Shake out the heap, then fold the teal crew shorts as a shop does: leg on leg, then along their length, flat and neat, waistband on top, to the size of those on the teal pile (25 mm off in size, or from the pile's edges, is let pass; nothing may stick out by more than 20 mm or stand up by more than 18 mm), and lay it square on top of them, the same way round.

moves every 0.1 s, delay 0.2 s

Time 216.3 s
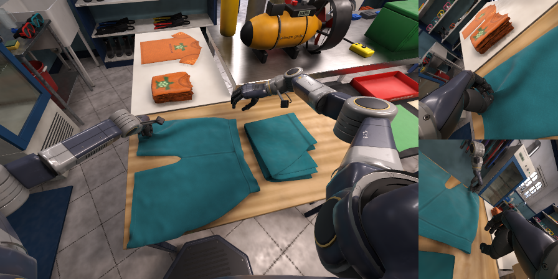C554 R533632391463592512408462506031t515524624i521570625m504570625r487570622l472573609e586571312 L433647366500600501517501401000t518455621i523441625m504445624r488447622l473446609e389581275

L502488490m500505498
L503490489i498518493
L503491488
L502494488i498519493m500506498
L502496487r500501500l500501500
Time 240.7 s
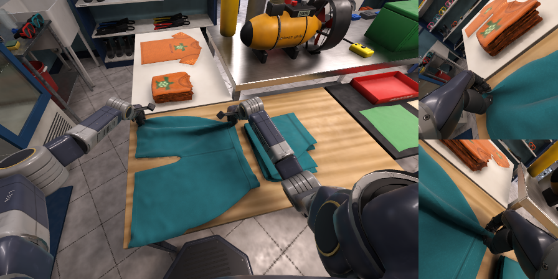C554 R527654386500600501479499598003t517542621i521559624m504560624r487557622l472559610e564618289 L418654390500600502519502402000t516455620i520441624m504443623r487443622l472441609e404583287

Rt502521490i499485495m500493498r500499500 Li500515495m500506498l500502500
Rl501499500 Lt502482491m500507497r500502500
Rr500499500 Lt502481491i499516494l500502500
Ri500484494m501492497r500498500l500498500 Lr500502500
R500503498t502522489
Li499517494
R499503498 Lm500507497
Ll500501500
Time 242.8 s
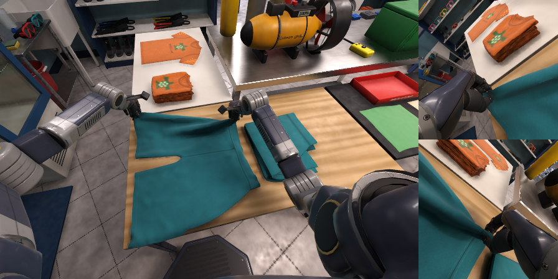C554 R527646383500600500478500598002t517542622i521559625m505559625r487554622l472556610e566617289 L418639386499600500518500402000t517454621i522441626m504446624r487449622l473447609e395574283

R501487488503500501500t502524489m500492497 L502477480503500501500
R502488487504500501500 L503478478503500501500
R502489486504500501500i499483493r500499500 L503479477504500500500
R502490486504500501500t502525488i499482493m500491496l501499500 L504481476504500500500
R502491485504500501500 L504483475504500501500e493493492
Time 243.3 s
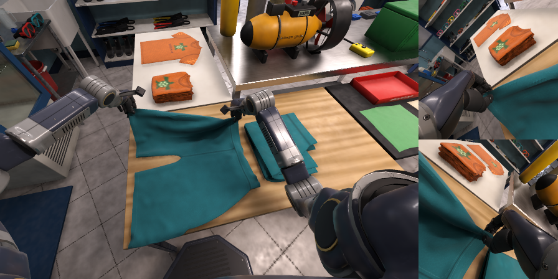C554 R528637378499600505479495598002t517541622i521559626m504558625r487553622l472555610e566620285 L420623377498600506518506402000t517454621i522441626m504446624r487450622l473448609e386569276

R502492484504500500500 L504484474504500501500e494493493
R502492484504500500500 L504486473504500500500e494495492
R502493484504499501500 L504488472504500500500
R503493484504499501500 L504488471503500501500
R503494483504500501500 L505489471503500501500i498519492
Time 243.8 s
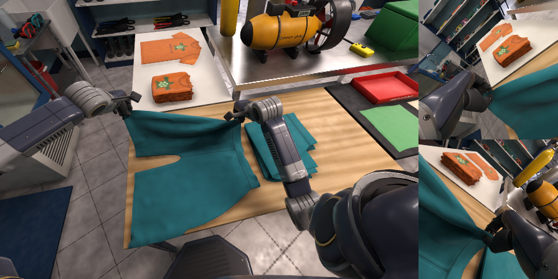C554 R530632370497599513479487597002t517542623i520559626m503558625r487552622l473554610e565624276 L423614364497599514518515403000t517454621i522441626m504446624r487450622l473448609e379567266

R503496483504500501500 L505492470504500501500
R502497483503500500500 L505494470504500500500e496500491
R502498483503500500500 L505496470503500500500
R503499483504500501500 L504497471503500501500
R502499484504500501500 L505498472503501501500
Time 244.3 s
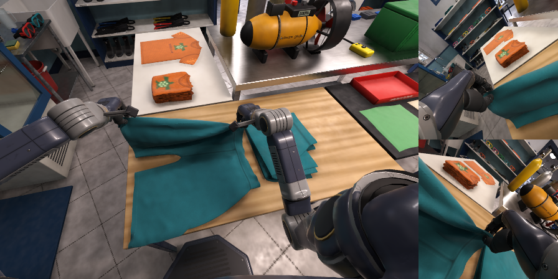C554 R532629362496598521479479595002t517542623i520559626m503558625r487552622l473554610e561628265 L426608349495597522518522404000t518454621i524441626m504446624r487450622l473448609e374567255

R502499486 L504499476503500500500
R501500489502500500500 L502500481502500500500
R500500493 L501500488
R500500496 L500500494
hold
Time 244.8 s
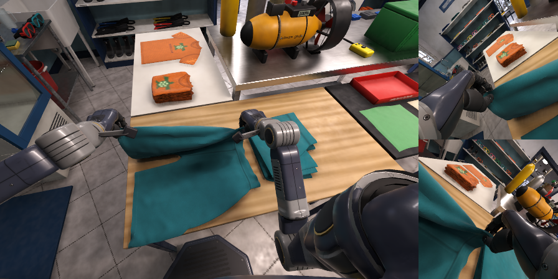C554 R533628355494596526479473594002t517542623i520559626m503558625r487552622l473554610e554631254 L429606336494596527518528406000t518454621i524441626m504446624r487450622l473448609e371570246

hold
hold
hold
hold
L498502499
